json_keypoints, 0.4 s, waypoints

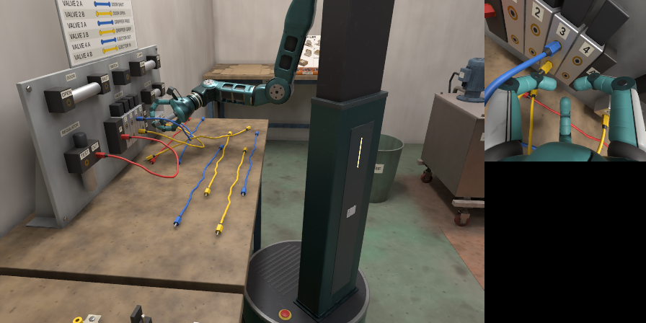R 405 405 924, 46 78 -41, 85 -53 -5, 31, tips 0 -24 137, 21 12 137, -21 12 137. Base. Camera -690 864 1290, 71 -56 -42, -62 -78 -2
{"arm": {"points": [348.9, 311.3, 974.0, 382.8, 418.8, 925.6, 426.5, 391.7, 923.2], "thumb": [0.0, -24.3, 136.7], "index": [20.7, 12.0, 136.6], "middle": [-20.8, 12.0, 136.6]}, "base": [0.0, 0.0, 0.000]}

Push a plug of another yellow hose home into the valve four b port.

{"arm": {"points": [343.3, 296.6, 986.2, 376.9, 404.4, 938.1, 420.8, 377.3, 935.6], "thumb": [0.0, -24.8, 136.8], "index": [20.7, 11.8, 136.7], "middle": [-20.8, 12.2, 136.6]}, "base": [-0.1, 0.0, 0.000]}
